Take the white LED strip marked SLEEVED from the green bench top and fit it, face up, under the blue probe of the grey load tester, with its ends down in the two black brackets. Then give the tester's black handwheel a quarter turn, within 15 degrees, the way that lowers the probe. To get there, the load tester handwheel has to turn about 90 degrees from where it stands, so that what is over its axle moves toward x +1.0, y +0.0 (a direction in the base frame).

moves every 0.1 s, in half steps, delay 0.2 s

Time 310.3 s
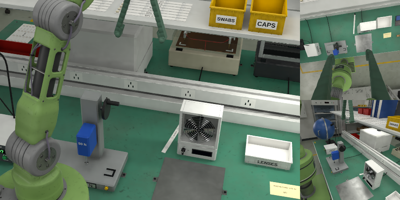C536 R497689609500600500597500476140e440637537

hold
R500506500
R500520500e500518500
R500536500e500536500
R500546500e500544500
R500544500e499542498
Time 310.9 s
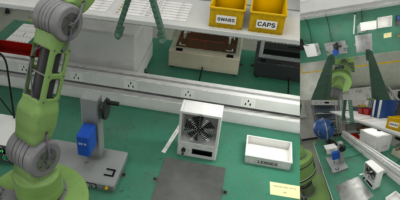C536 R497694609500600500597500476140e440641537

R500536500e501542502
R500524500e502534503
hold
hold
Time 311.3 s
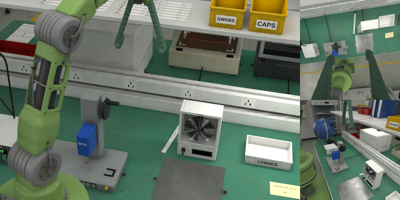C536 R497702609500600500597500476140e440649537

hold
hold
hold
R503516505502500499460
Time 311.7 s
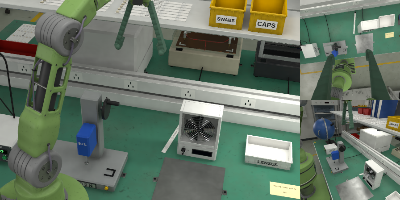C536 R497702609500600500597500476140e440649537

R507536510502502499460
R512560518504504499460
R517582525506504498500
R519600528506504498460
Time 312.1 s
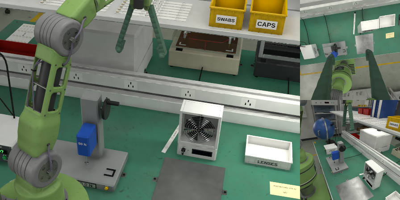C536 R498709611500600501597500475136e440649536

R519608533506504498460
R520612534506506498460
R522612533505506497460
R521610532505504497460
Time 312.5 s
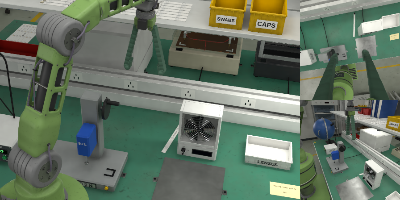C536 R502733618501600504596501472102e442650539

R522610533506504498460
R527612533506506498460
R527612533505506497461
R524612532505506497500
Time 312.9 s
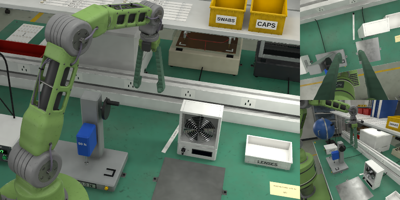C536 R508757625502600507595501468066e447655545

R520610534505506497500
R519612533505506497500
R518612534505506497500
R515614533505508497500
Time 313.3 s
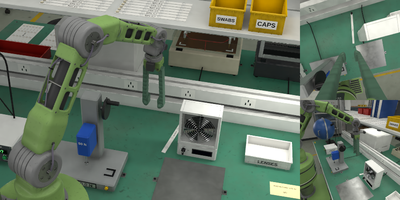C536 R512782632503600509593500464036e454662555

R517612532505508497500
R520612534508506497500
R526610536508504497500
R535608532507502496500
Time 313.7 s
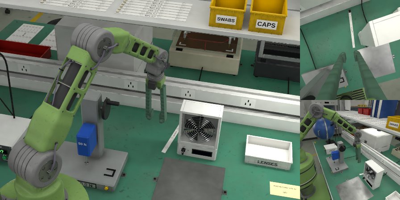C536 R516806639505599511591500459036e462673565

R539602529
R539592527505500497500
R538582521505500497500
R529568514505500497500
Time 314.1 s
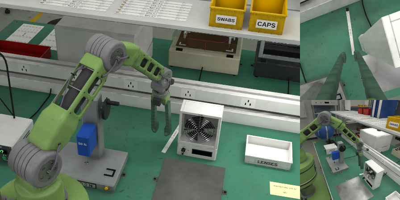C536 R524829645506599513591500458036e471688574

R521554510
R514538507503498498500
R508526504
R504512502
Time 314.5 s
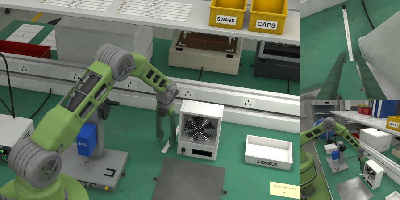C536 R528841647507599515591500459036e476698578

hold
hold
R500502500
R501506502
R499508503500500500493
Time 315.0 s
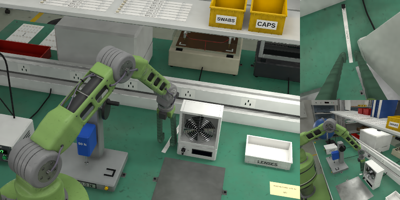C536 R529843648507598516591500459036e476699578

R501508504
R501510504
R499510503
R500510500
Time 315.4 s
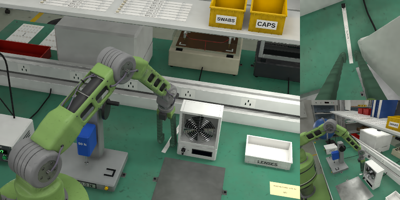C536 R529845648507598516591500459036e477700579

R500510500
R500510500
R500508500
R500506500
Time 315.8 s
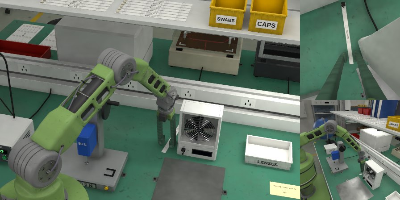C536 R529847648507598516591500459029e477702580

R500506500
R501508502
R500508500
R500506500
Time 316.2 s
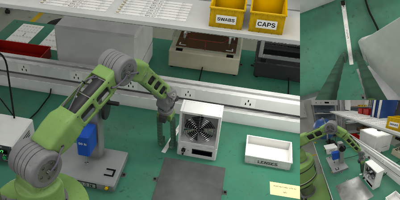C536 R529849649507598516591500459029e477703580

R500506500
R500510500
R500500500
hold
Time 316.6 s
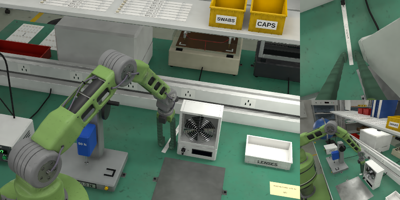C536 R529849649507598516591500459029e477703580

hold
hold
hold
hold
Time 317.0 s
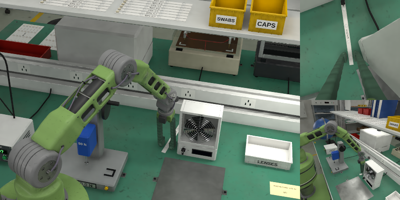C536 R529849649507598516591500459029e477703580

R500500500500500500490
R500500500500502500490
R500500500500502500490
R500500500500500500500
hold
R500502500500500500486
hold
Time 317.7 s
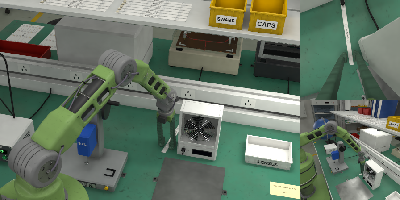C536 R529849649507598516591500458020e477703580

hold
hold
R498498497
R497494492500500500497
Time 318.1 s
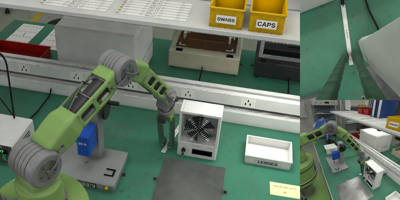C536 R529849649507598516591500458012e477703580

R488492479
R476494461
R463496441
R455498424
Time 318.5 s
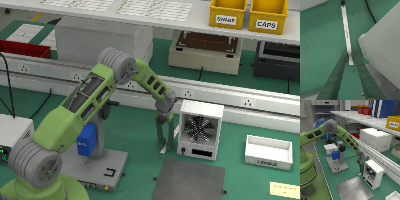C536 R526848644507598516591500458012e476698578

R449500416
R445500414
R449500419
R455502424
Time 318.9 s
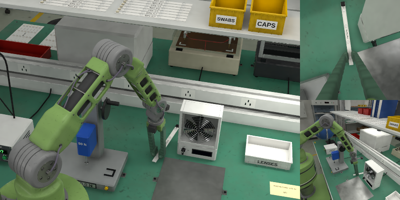C536 R515848626508598517591500458012e473687571

R465504439
R472504454
R480504470
R488504482
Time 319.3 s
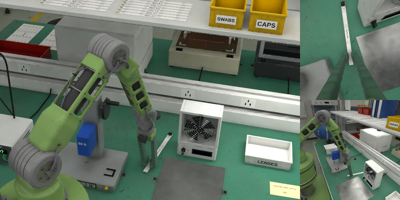C536 R507848613508598517591500458012e471681567

R494504492
hold
R500500500498500501500
R500500500
